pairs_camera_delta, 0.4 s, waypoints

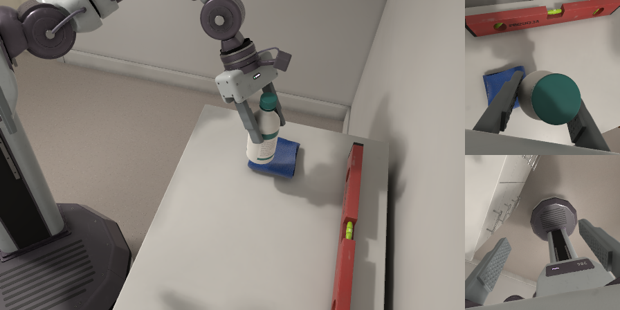R -350 -24 574, -5 66 75, -86 35 -37, 104. L 69 -43 836, 37 85 37, -67 52 -52, 55. Camera 742, 5 -66 -75

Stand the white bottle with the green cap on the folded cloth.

R: position x=-1 y=+0 z=+0 rotation rx=-0.1 ry=+0.0 rz=-0.1 | L: position x=+30 y=-17 z=+51 rotation rx=+0.6 ry=-3.1 rz=-3.7 grip=-9
